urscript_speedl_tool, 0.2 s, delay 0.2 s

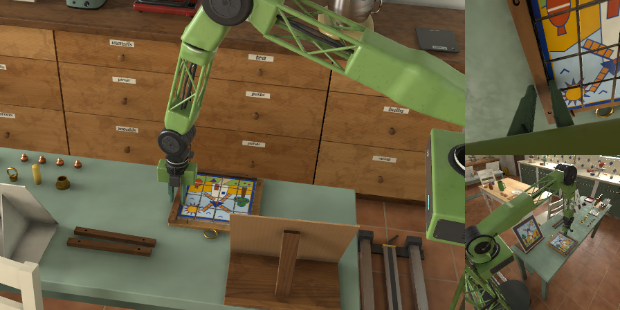R -106 1241 1443, 0 100 0, 99 0 -13, 24. Base. Camera 1262, 3 59 81, 100 -5 0

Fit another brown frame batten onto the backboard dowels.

speedl(in_tool([-0.004, -0.004, -0.030, 0.00, 0.00, 0.00]), a=5)
rq_move(195)
set_base([0.000, 0.000, 0.00])
